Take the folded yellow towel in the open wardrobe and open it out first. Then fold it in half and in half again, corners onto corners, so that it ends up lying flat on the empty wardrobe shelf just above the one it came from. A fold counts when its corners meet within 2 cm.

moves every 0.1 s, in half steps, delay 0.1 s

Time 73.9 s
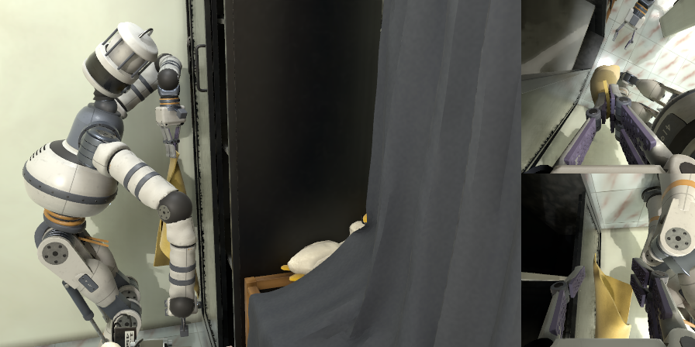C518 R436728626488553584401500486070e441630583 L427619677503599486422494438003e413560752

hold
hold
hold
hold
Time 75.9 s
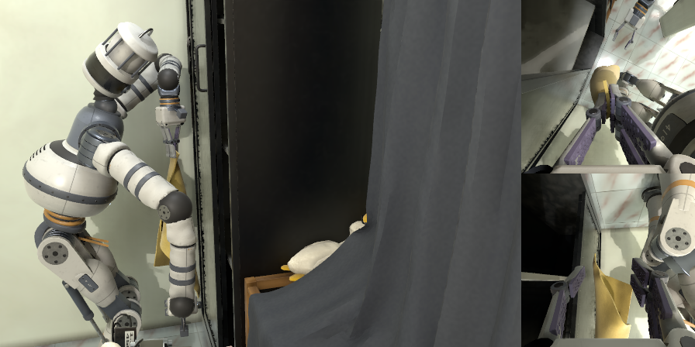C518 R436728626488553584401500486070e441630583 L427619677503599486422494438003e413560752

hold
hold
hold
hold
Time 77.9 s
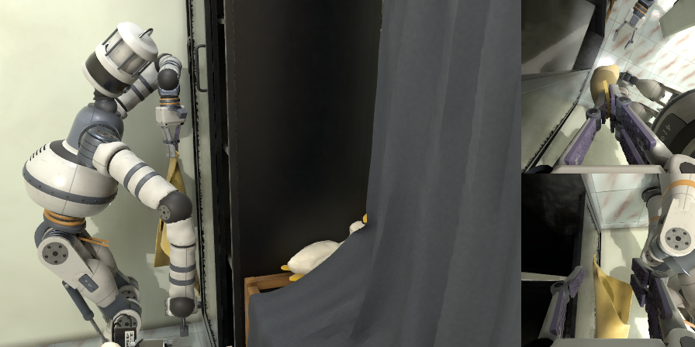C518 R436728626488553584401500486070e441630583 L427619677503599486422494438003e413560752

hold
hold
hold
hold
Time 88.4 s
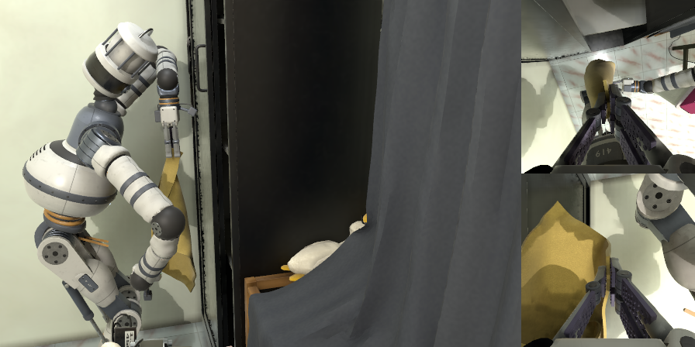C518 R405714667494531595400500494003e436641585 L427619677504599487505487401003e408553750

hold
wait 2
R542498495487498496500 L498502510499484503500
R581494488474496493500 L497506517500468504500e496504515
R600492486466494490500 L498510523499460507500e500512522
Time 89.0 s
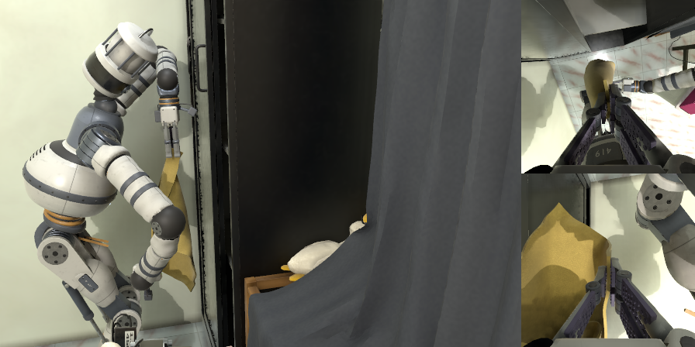C518 R407714667494533594400501494003e437639585 L427619678504599487508487401003e407552750

R596492486466494490500 L496512524501462506500e499510521
R590490484466494490500 L497510526501462506500
R584488480467494492500 L495512525501460506500
R576488478466494490500 L497514526500460504500e491504522
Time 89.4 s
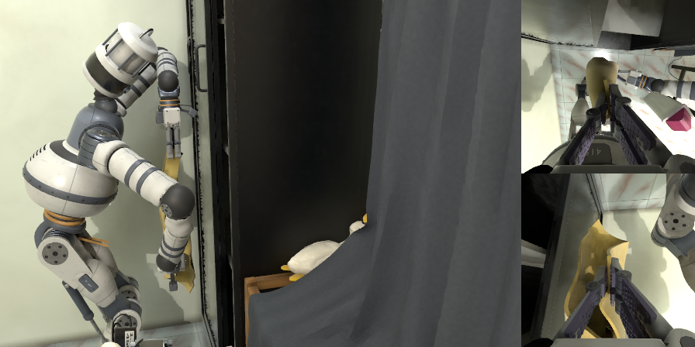C518 R427713664493554584401505489003e444624582 L426621683503599488535487407003e407554754

R568488475466494490500e512442496 L496514527500460504500e497514526
R557482471468496494500e510444497 L496516529501460506500e496512524
R553474471473498496500e514436506 L496516529503462505500
R549464469474498497500 L498518528503462505500
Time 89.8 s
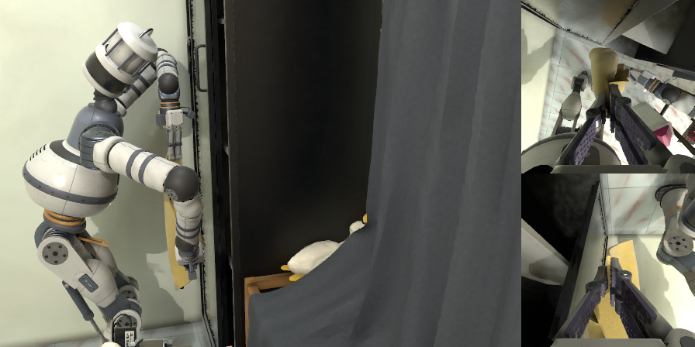C518 R440710659494572569402508484003e447612582 L425624688503599488559489420003e405555759

R547452470474498497500 L496518527503462505500
R546442466474498497500 L496522529503460505500e494506519
R542438463474496497500 L497522530502460504500e500518522
R535434462474496497500 L497524530504460503500e499516521
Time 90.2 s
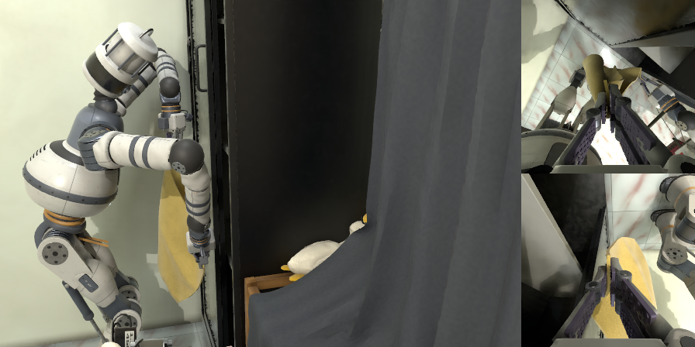C518 R450701652496583555402507482003e450594586 L425628694502600490578492438003e403555762

R530432461474498497500 L496524531504462504500
R522432458474498497500 L496524533504462504500
R516434456474498497500 L497524535504460503500
R511434454475496499500 L497526535504460503500
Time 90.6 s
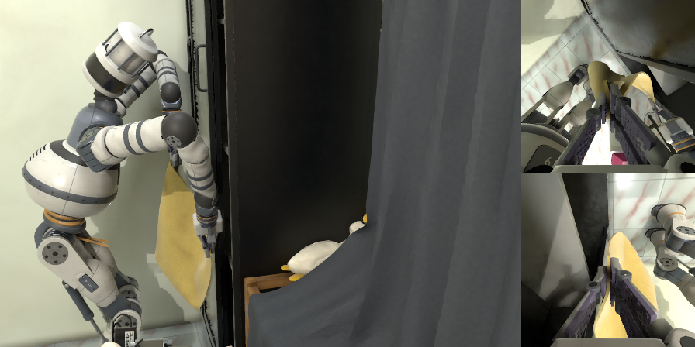C518 R456687644497592540402506480003e446577586 L424633700502600493592496461003e402558766

R507432452475496499500 L495526536504462503500
R503428447475498499500 L496526538504462503500e492514524
R498428447474498497500e448448481 L496526538505462502500e496526529
R492436453476496501500e448496441 L497526535504466503500
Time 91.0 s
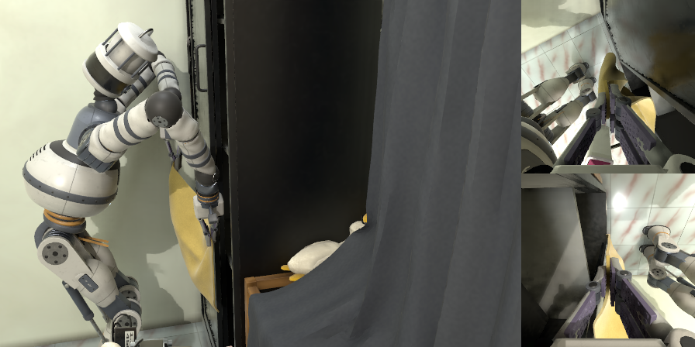C518 R458673634498597525403504478003e437564583 L423639707501600495599498487003e400559769

R490444458479496502500e453562401 L497524530504470503500
R494444456481498498500e454590395 L496522529504472500500
R490436449479500497500 L497526535505468502500
R486430445477500498500 L496526538504466503500
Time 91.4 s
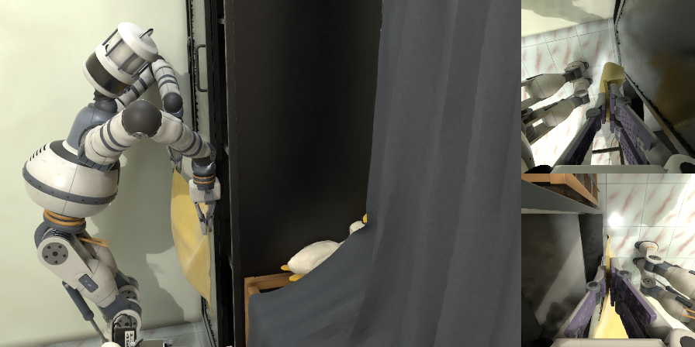C518 R456660625499599511403502475003e426571567 L423644714501600498600499509003e398562774

R488450459482500500500 L497518526503476501500
R501502502500500500500e501498502 L500500500500500500500
hold
hold
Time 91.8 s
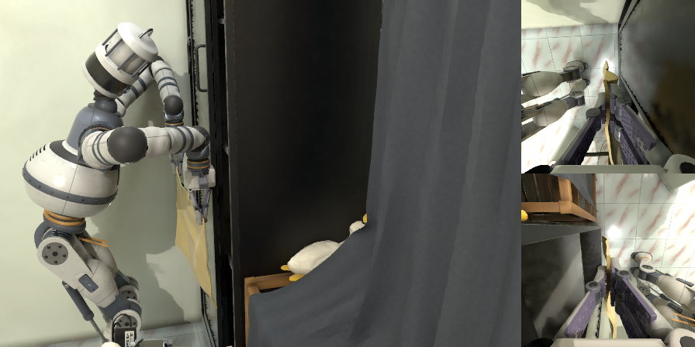C518 R454651618500600502403501475003e421580559 L422646717500600499598500520003e397563775

R501500502
hold
hold
R500502500
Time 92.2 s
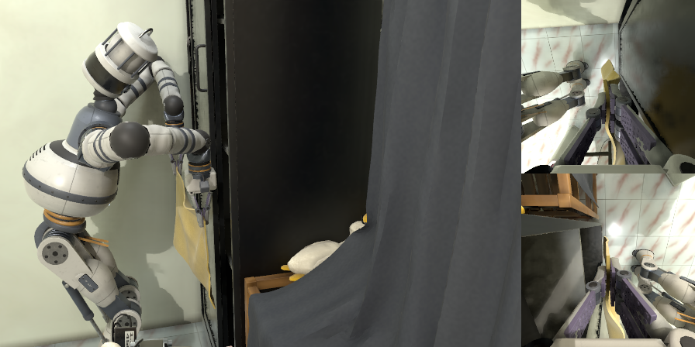C518 R454653620501600504403502475003e422579560 L422647717500600499598500520003e397563775

hold
Le495482489
Le488462477
Le485450465
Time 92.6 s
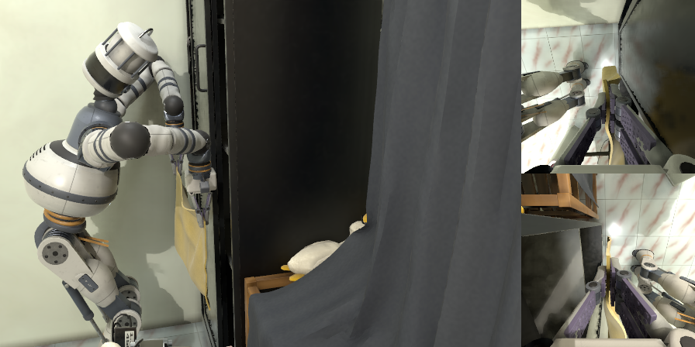C518 R454653620501600504403501475003e422579560 L423647717500600499598500519003e397562774

Le484452463
hold
hold
hold
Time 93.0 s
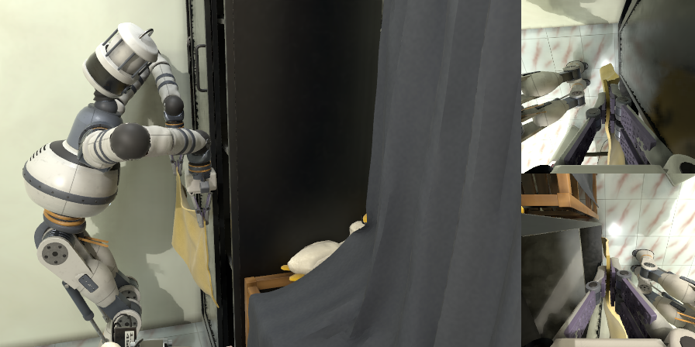C518 R454653620501600504403501475003e422580560 L423647717500600499598500520003e395554768

hold
R500496500 L500496500e496488493
R500482500502500499500e496484500 L500482500e484452468
R503462501501500497500e491450504 L500462500501498497500e470416444
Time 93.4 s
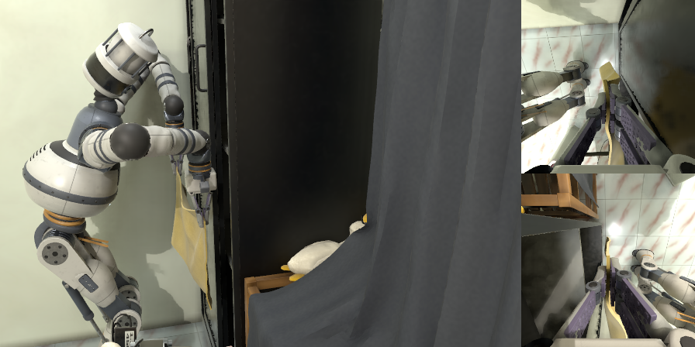C518 R454653620501600504403501475003e422580560 L422646717500600499598501520003e394553768

R502448499501498497500e486408516 L500448500502498495500e462400434
R500446500e484370535 L501446502e465406435
R498458501e487352558 L501458502500500500500e479422439
R497480499499500503500e495366574 L500482500497500504500e495450449
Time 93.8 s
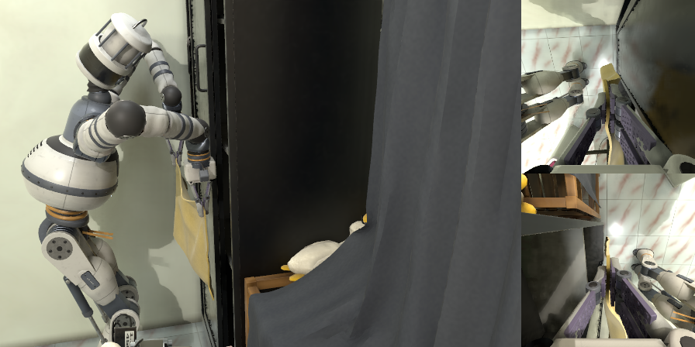C518 R455644620502600504403503475003e419564563 L423637717502600500598498520003e388535756

R499500498e502412566 L500500500497500504500e503476465
R499508498e503464537
R499502498501500502500e498490510
R500496500e497498499
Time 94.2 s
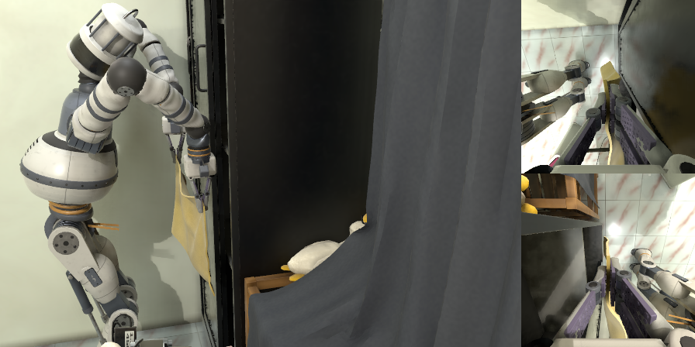C518 R454642620501600504403501475003e419545575 L423636717499600499598501520003e388529749

hold
hold
hold
hold
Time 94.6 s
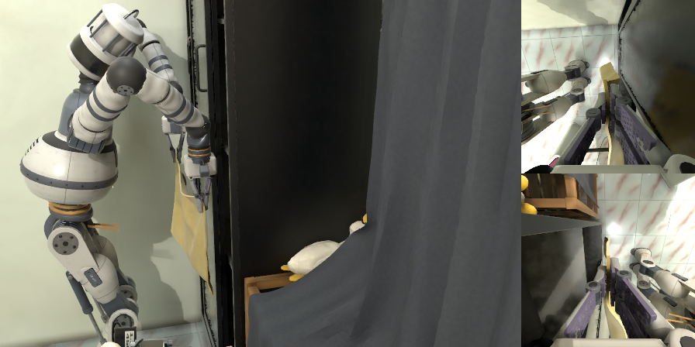C518 R454642620500600504403501475003e419544576 L423635717500600499598500520003e387529749

hold
L500500500
hold
hold
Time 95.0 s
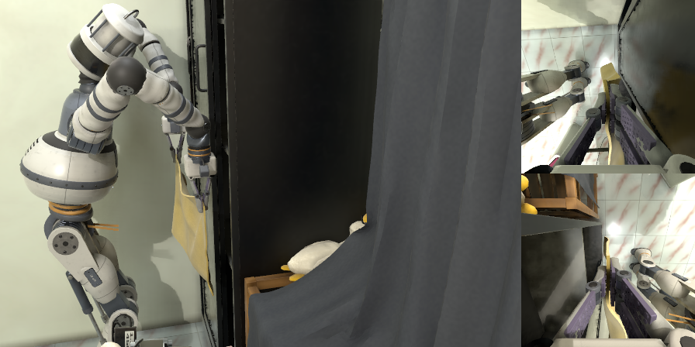C518 R454642620500600504403501475003e419544575 L423635717500600499598500520003e387529749

hold
hold
hold
R498454514499488494500e486538453 L502482481498488501500
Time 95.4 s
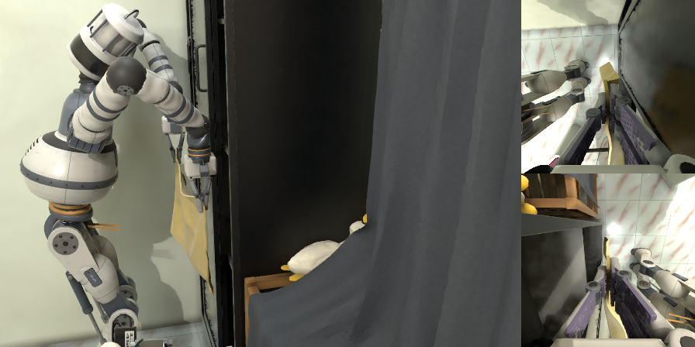C518 R454642620500600504403501475003e419544576 L423635717500600499598500520003e387529749

R497408526499478489500e477558431 L502464463496478500500e489492496
R500382527497472486500e480546447 L503454452496474500500e489496505
R501386529496470488500e493520481 L504456453494474501500e496504515
R505392533496470488500e502506499 L505458457494472501500e501506515
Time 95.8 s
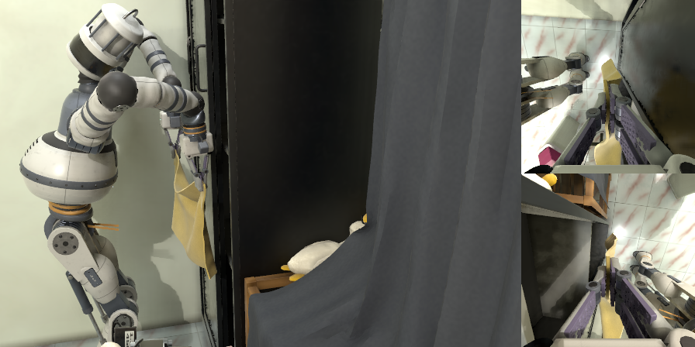C518 R454624624507600504408508461003e416552566 L423629710500600497595501532003e386527748

R507394532497470486500e510500506 L505458457494472501500e498504510
R508402530497470486500e514500511 L504458458494474501500e500502504
R510410529498470487500e521502514 L504462458494474501500e502504504
R514418529498470487500e522500518 L505460462494474501500e502502504
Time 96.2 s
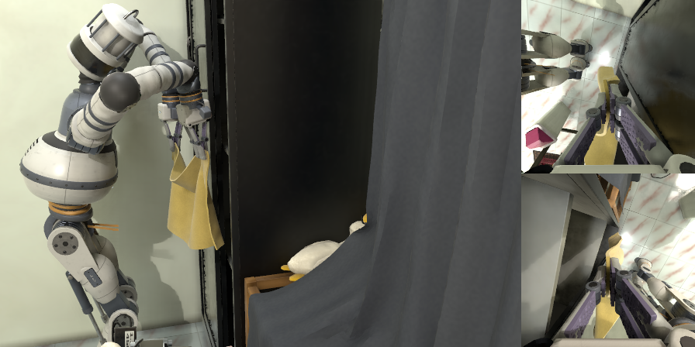C518 R455604630516599504419515443003e417552567 L424620702501600494587502549003e385528750

R514428529497470486500e523498520 L505462462494474501500e506504504
R516438528495470480500e519494520 L506462463492474502500e507506505
R516448528493474477500e516494519 L507466465490476503500e509508509
R521456528493476472500e515494517 L507466465487476502500e511512513
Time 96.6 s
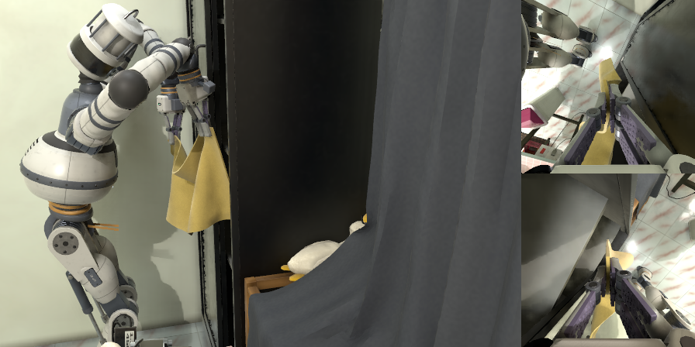C518 R458590636526596505434522428003e421551571 L425612694502599490577505564003e386529750

R525458528494478470500e508490516 L507466465487478502500e513514513
R531462527493478468500 L507468465487478504500e514514511
R537464524493480468500 L507470465487480504500e516516510
R540466527494480465500 L509470464486480503500e515514508
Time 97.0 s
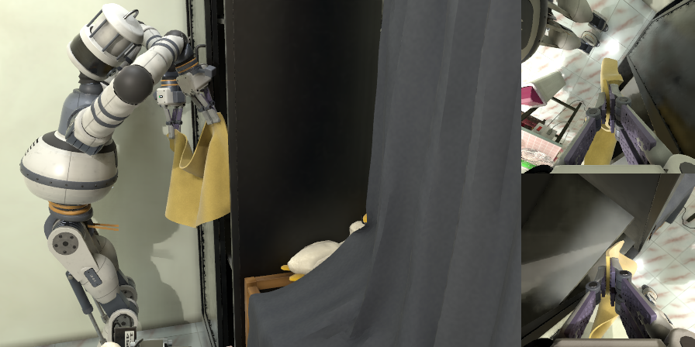C518 R464582641544590505450529418003e423549575 L426606687502598482566512574003e389531752

R543468528494478465500 L508470462486478503500e515514508
R546472526495478467500 L507470465486478503500
R551474526493478468500 L508472467487478504500
R553476525492480466500 L506472468487480504500
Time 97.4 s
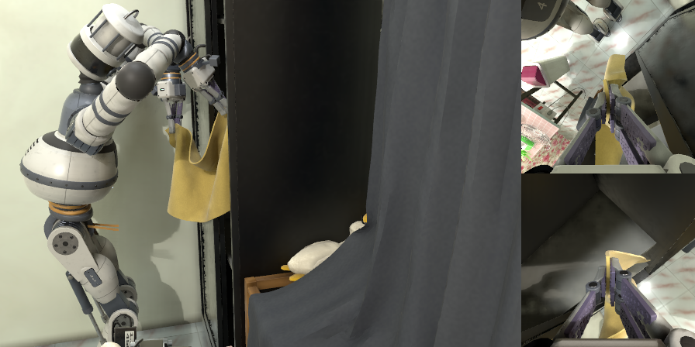C518 R473576647561578509469534411003e424548577 L428600680503596474555520581003e391533753

R554476527494480465500 L506472468487480504500
R556478528494478465500 L505470470486478503500
R557478530492478466500 L505468475486478503500e499500503
R557480530492478466500e517516503 L504468478486478503500e504508509
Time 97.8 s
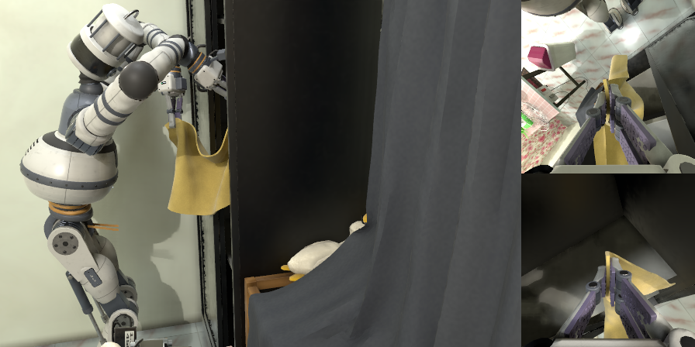C518 R484571652576564515490534406003e425548579 L429594674506594466542529586003e390531751

R557480530495478467500 L504468480487480504500
R557482530495478467500 L503470483487480504500
R557478530494480465500 L502466486486480503500e494500510
R554478531493482468500 L503464492486480503500e497506517
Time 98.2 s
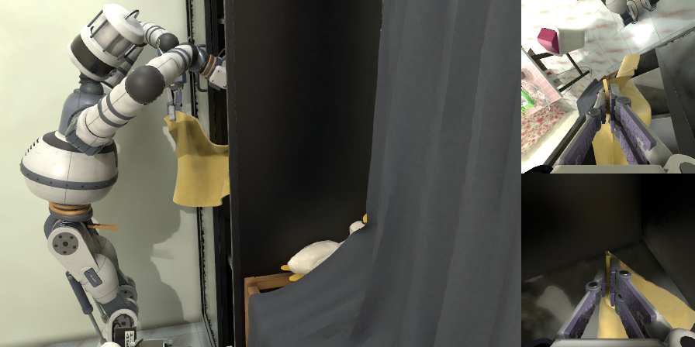C518 R495567658585547523510529405003e428550580 L430587670509591459529538588003e390532752

R553480534494482470500 L503462496485480505500e496508520
R552480537496486473500 L502462499484482508500
R550480538496488475500 L502460499482484509500
R549476540496490478500 L504458500481484507500
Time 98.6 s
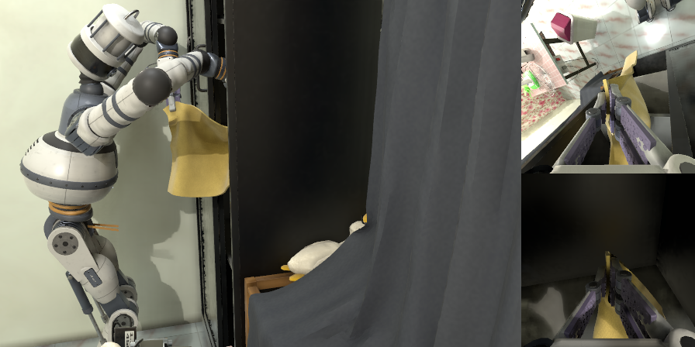C518 R506563665590531531525522406003e432552583 L430580669511586451516547587003e389533755

R551480544496490478500 L504456500481484507500
R554480545496490478500 L504454500481484507500
R553482547497492477500 L504454500480484510500
R554480549497492477500 L507452501480484510500
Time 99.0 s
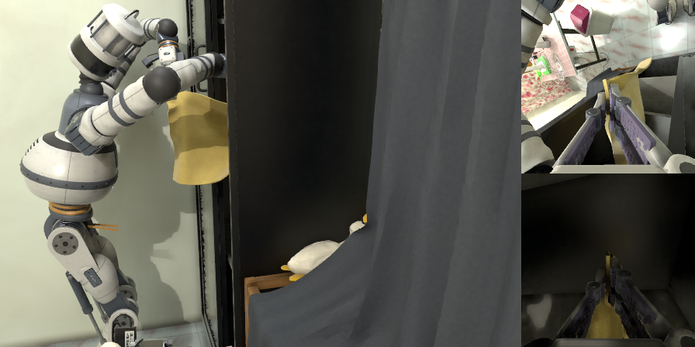C518 R516558674592519536533514407003e436552591 L431571669513580442504558581003e386533758

R552480550496492478500 L508452503482484509500
R553482552496490478500 L508450503481484507500
R553482552496490478500 L507450501481484507500e499510516
R554484554496490478500 L508448503481486507500e504514518
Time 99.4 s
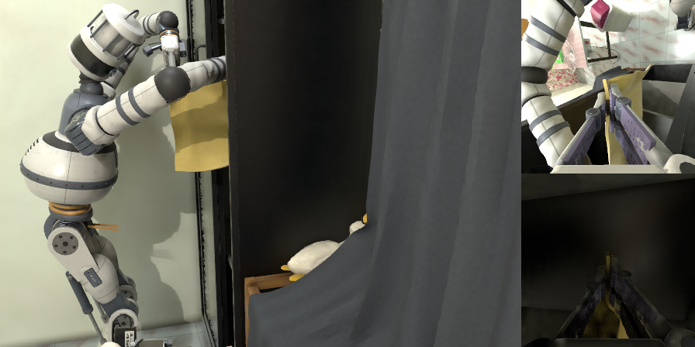C518 R527554685591506540540507409003e441553601 L432561670516573434491568573003e384533760

R552486550496492479500 L508452503481486507500e504512516
R534490532499496485500 L504466503487490504500e498504510
Le499502503
R506500499
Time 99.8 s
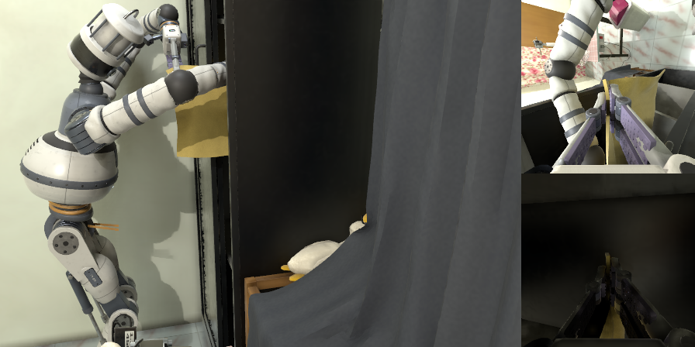C518 R534551693589498545545500410003e445557611 L434553671519567428483574565003e384535763

hold
hold
hold
hold
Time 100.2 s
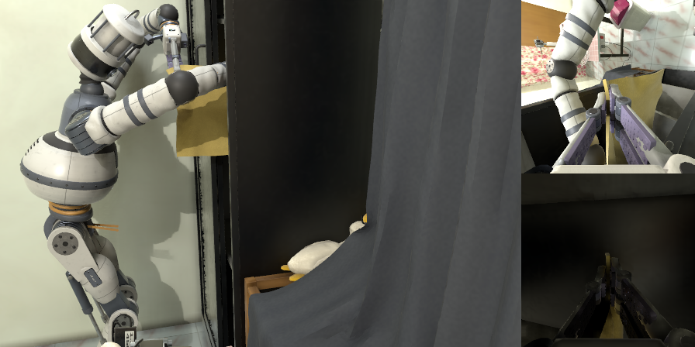C518 R534551693589497545545500411003e445557611 L434553671519567428483574565003e384535763

hold
hold
hold
hold
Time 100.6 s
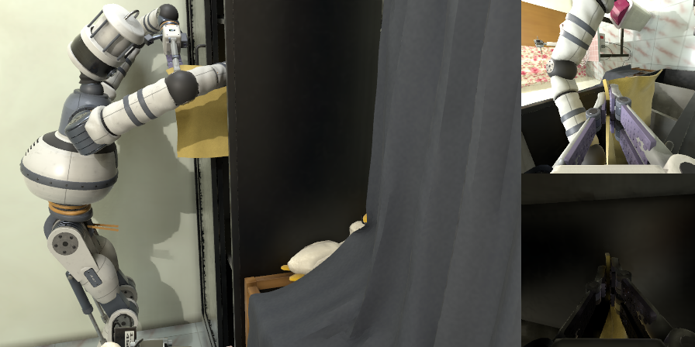C518 R534552693589497545545500411003e445557611 L434553671519567428483574565003e384535763

hold
hold
hold
hold
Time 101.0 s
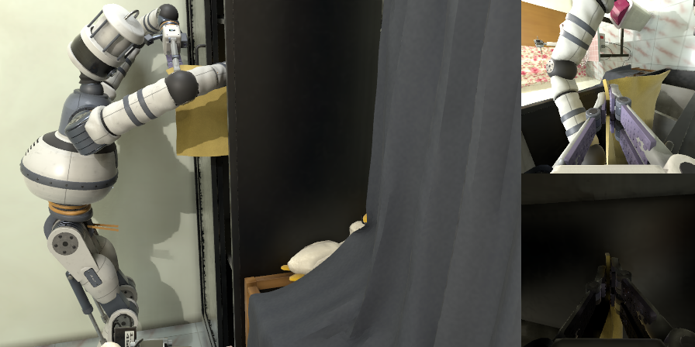C518 R534552693589497545545500411003e445557611 L434553671519567428483574565003e384535763

hold
hold
hold
hold
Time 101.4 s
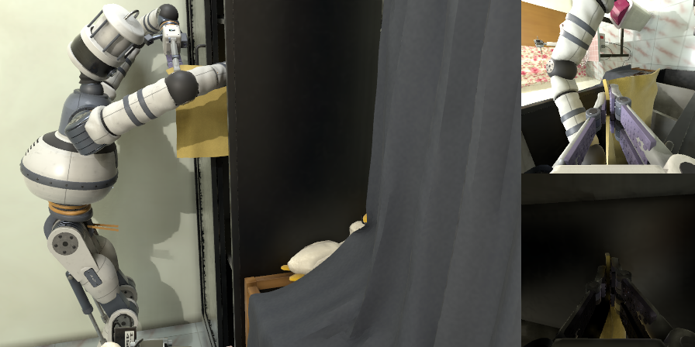C518 R534552693589497545545500411003e445557611 L434553671519567428483574565003e384535763

hold
hold
hold
hold
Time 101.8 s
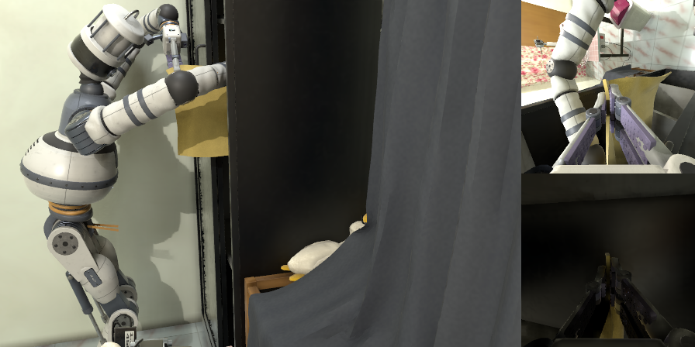C518 R534552693589497545545500411003e445557611 L434553671519567428483574565003e384535763

hold
hold
hold
hold
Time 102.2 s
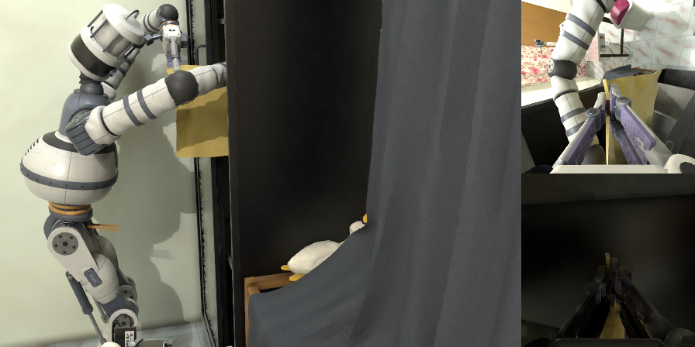C518 R534552693589497545545500411003e445557611 L434553671519567428483574565003e384535763

hold
hold
hold
hold
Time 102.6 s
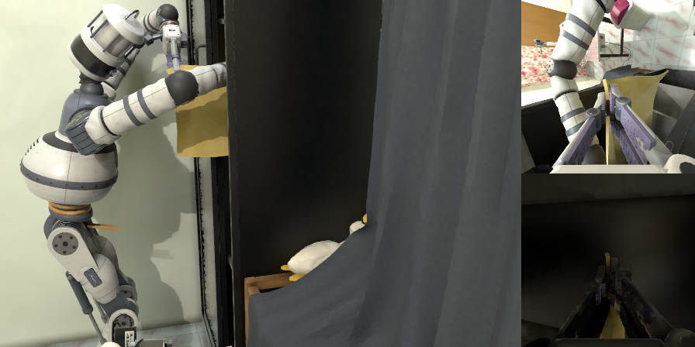C518 R534552693589497545545500411003e445557611 L434553671519567428483574565003e384535763

hold
hold
hold
hold
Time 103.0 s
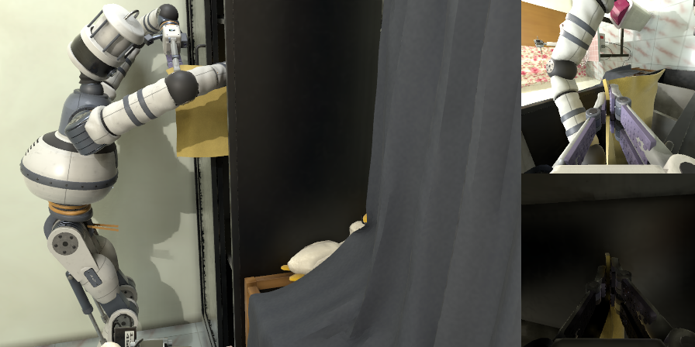C518 R534552693589497545545500411003e445557611 L434553671519567428483574565003e384535763

hold
hold
hold
hold
